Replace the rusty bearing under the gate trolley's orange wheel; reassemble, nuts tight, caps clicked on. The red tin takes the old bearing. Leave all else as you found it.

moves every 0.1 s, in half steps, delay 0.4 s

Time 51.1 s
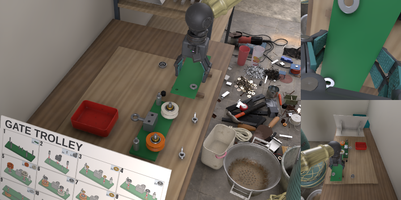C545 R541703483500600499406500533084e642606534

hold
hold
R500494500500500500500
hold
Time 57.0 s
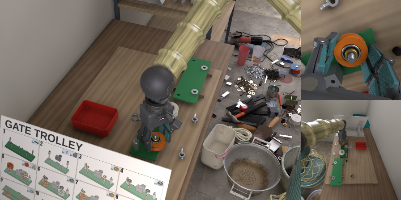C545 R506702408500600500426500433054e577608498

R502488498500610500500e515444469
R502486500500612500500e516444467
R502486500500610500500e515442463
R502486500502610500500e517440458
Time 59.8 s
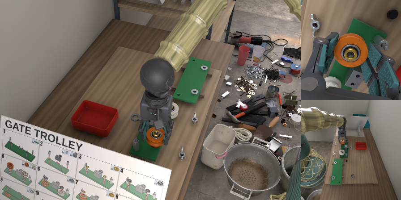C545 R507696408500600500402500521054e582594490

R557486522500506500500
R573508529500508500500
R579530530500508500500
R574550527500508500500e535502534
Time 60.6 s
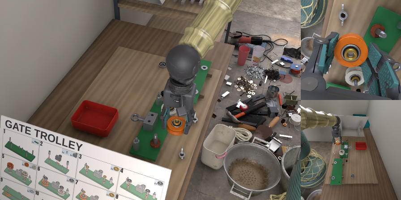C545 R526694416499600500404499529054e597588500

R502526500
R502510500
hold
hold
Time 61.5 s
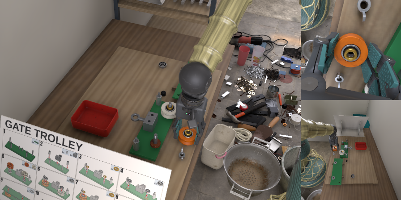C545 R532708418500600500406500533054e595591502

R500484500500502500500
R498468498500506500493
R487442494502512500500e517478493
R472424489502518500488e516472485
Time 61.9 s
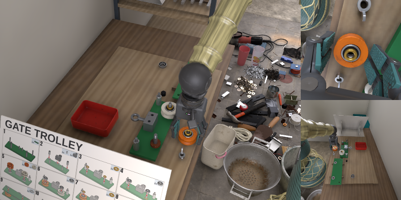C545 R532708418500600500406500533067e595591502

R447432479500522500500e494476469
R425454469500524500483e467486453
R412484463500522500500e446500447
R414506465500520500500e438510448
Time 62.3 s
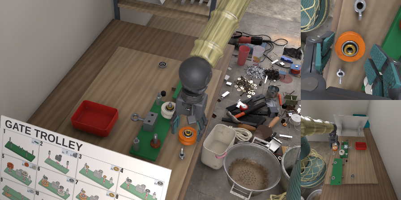C545 R530699417500600500408500539067e599587500

R437514477500516502500e452510460
R461514487500510502500
R482508493
R495502497500500502497
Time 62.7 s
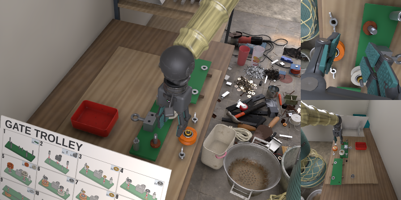C545 R514691411501600500416501554050e589586489

hold
hold
hold
hold
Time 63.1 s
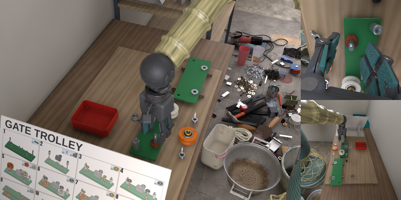C545 R507693408500600500420500560050e585587486

R500512500
R500526500
R500542500
R500548500e482520501
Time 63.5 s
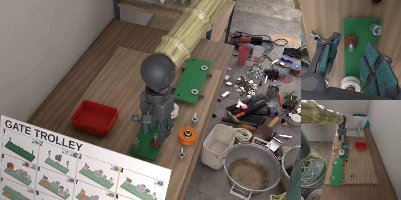C545 R507693408500600500419500559047e585587486

R500540500
R500530500
R500514500
hold
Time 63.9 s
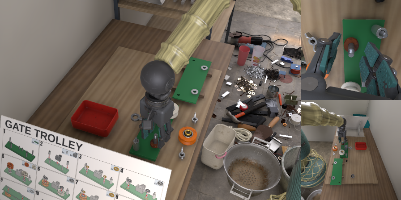C545 R507701408500600500419500559047e582590485

R500500500
R502500500500500500462
hold
hold
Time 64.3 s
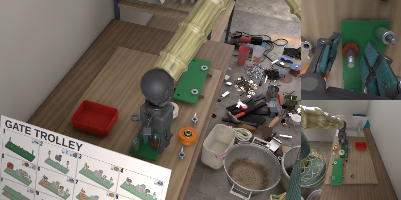C545 R507705408500600500419500559047e580591485

hold
hold
hold
hold
hold
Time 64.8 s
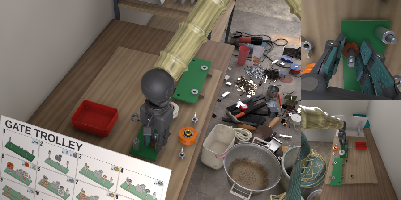C545 R507705408500600500420500559029e580591485

R500498498500454500500
R500496498500408500500e489548541
R500494500498392498500
R500494500498390498500e490556545
R502492498500388500500
R502492498500390500500e492548534
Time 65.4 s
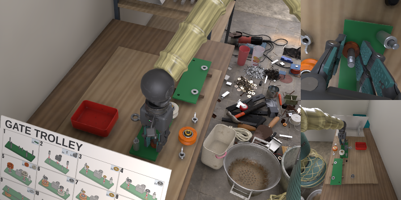C545 R507705408499600501405499530029e579596489

R502490498500392500500e494548532
R502490498498394498500e495546527
R502490500498394498500e497542527
R502490500500394500500e494540521
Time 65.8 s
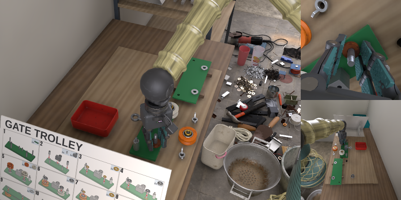C545 R506704408500600501413500450029e577607497

R502490500500396500500e493536518
R502490500500398500500e495536515
R502490500500458500500
R502492500500542500500
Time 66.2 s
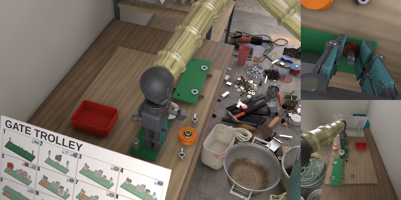C545 R506704408500600500475500403029e575616502

R502490500500590500500e508462486
R502490500500606500500e509460484
R502488500500608500500e511454480
R502488500502606500500e512450475
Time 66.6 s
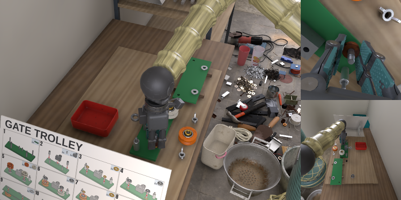C545 R506703408500600500502500400029e575619503

R500488500502606500500e511448474
R500488500500608500500e513446471
R500488500500610500500e515444469
R500486500500610500500e516444467
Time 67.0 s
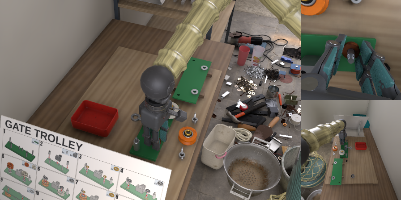C545 R507703408500600500438500422029e577612501

R500486500502610500500e515442463
R502486500502610500500e516442456
R502488500502612500500e518440452
R500488500500610502500e519440448
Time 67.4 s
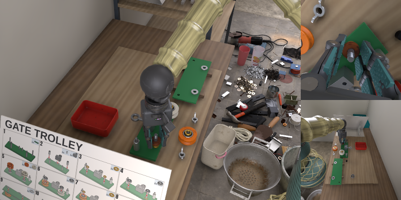C545 R507702408500600500400500492029e579602494

R500488500500610502500e520440443
R500488500502610500500e519440438
R500488500502610500500e520442431
R500486500502610500500e521442427
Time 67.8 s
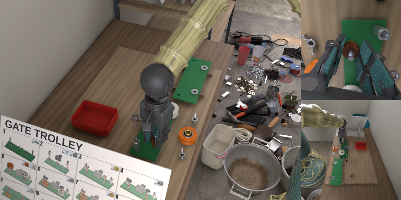C545 R507701408500600500427500568029e582590485

R500486500500610502500e522444421
R500486502502610502500e523446416
R500488502502610500500e520452411
R500488502502610500500e521456405
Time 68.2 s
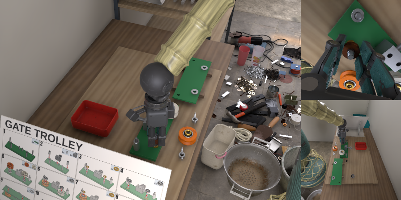C545 R507700408501600500511500599029e586575468

R500488502502568500500e515472438
R500490502502482502500e502502512
R500490502500416502500e495524570
R500488502500392500500e491538593
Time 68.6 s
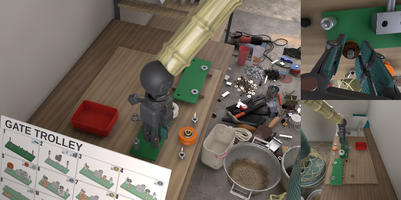C545 R507699408500600499581500559029e590565450

R500488502500388500500e489544596
R500488502500388498500e488548590
R500488502498390498500e487552584
R500490500498390500500e488554577
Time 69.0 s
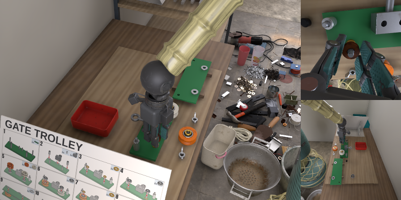C545 R507698408500600500550500587029e589569459

R500490500498388500500e489554571
R500490500500390500500e488556565
R500490500500390500500e487556559
R500492500498390500500e487554553
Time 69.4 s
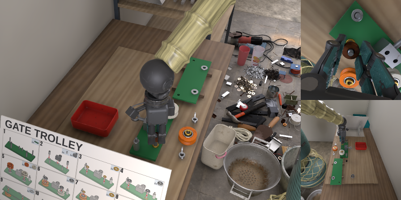C545 R507697408500600500469500595029e586580476

R502494500498412498500e491544538
R502500498500454500500
hold
hold
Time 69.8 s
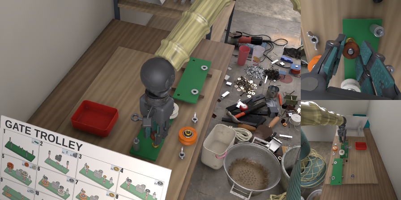C545 R506695408499600500409500541029e583591489

hold
R500486500
R498474502
R481470510500504498500e500500502
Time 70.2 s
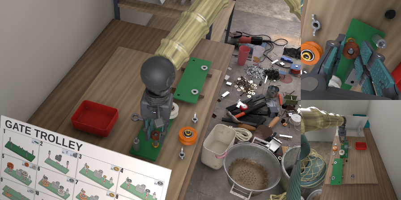C545 R507695408499600500402499522029e582594491

R459478520500506498500e490510502
R431492533500508500500e479520496
R412502543500510500500e472526493
R405508548500512500500e466532490
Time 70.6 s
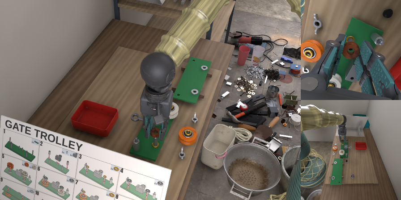C545 R505691409500600500403500523029e583593491

R402512551502512502500e463534486
R404516550502512502500e460538483
R403518548500512502500e460540483
R407518546500510502500e460540481
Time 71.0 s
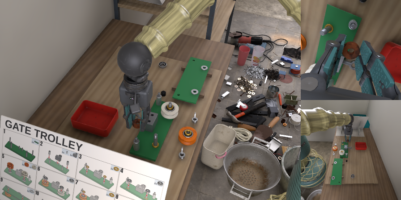C545 R487690418501600499405501530029e577599490

R415518544502510502500e461538479
R437514532502508502500e470530481
R461510519
R483502507500502502500
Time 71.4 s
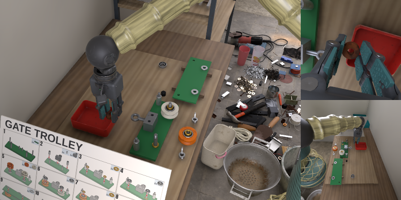C545 R469693427501600499407501537029e570606487

R496500501
R500500500500500502500
R500500500
R500500500
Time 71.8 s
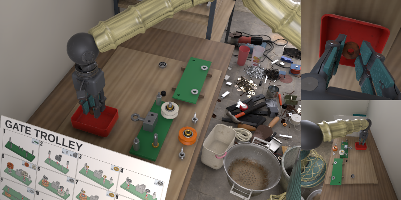C545 R457696434501600500409501542029e563613483

R500510500
R500526500
R500544500
R502554500e491526506
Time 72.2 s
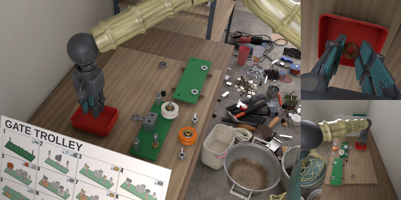C545 R457696434500600500409500542029e563613483

R502544500
R500528500
R500510498
hold
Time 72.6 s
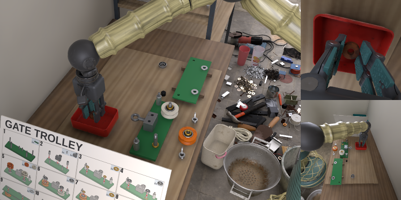C545 R457705434500600500409500542029e562617484

hold
R500502500500500500510
R500502500500500500508
hold
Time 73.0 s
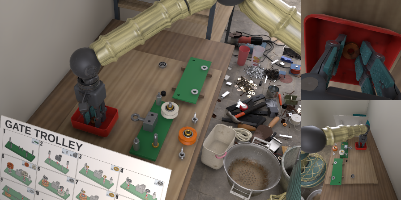C545 R457708434500600500409500542029e561618484

hold
R502496500
R500486500
R500470502
R505448507500502500500
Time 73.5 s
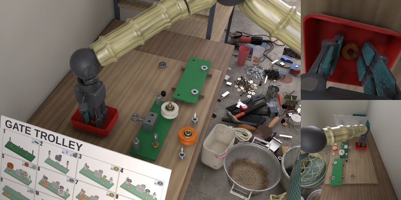C545 R457709434500600500409500542037e561618484

R516434519500502500503e528468517
R535438544500502500500e544468539
R549454566500504500503e557468555
R559470577e562474562
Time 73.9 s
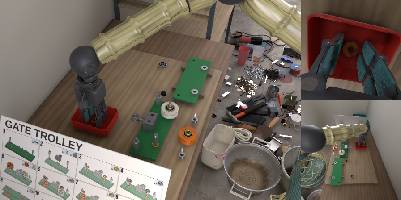C545 R457704434500600500409500542037e563615484

R562482580500502498500e566480563
R562494582500502498500e566488563
R562498582500504500503e566492563
R563502580e568494559
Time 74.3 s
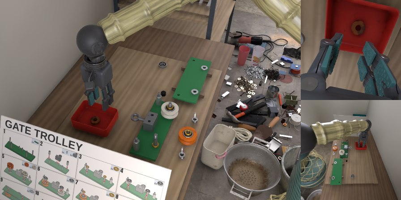C545 R464693443500600500410500544040e571609491

R563506580500504498500e567498555
R562510580e567502553
R560510581502502498503e566504551
R562512580502504500500e568508550
